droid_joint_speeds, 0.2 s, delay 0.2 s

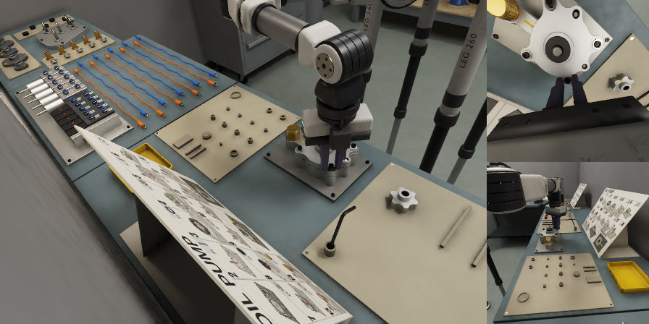R joints 30 93 -89 121 -87 90 -150, 601 208 65, 0 0 -100, -87 50 0, 16. Torso joints 574. Base. Camera 923 521 527, -28 -65 -71, -85 51 -13

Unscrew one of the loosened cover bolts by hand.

[0.00, 0.04, -0.02, 0.00, 0.02, -0.04, 1.12, 0.85, 0.000, 0.000, 0.000, 0.00]
